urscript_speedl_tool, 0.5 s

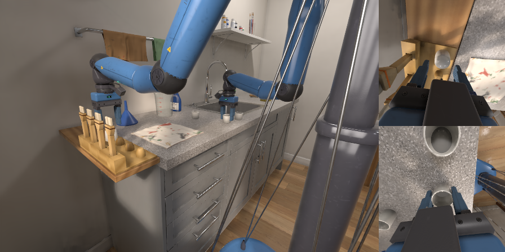R 218 260 975, 0 100 0, 75 -1 -66, 47. L -316 209 679, 0 100 0, 67 0 75, 62. Base. Camera 1199, 0 31 95, 100 -1 0

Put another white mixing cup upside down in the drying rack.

speedl(in_tool([-0.048, -0.015, -0.070, 0.07, -0.25, 0.03]), a=5) # right
rq_move(138) # right
speedl(in_tool([-0.060, 0.074, -0.028, -0.40, 0.13, -0.04]), a=5) # left
rq_move(78) # left
set_base([0.000, 0.000, 0.000])
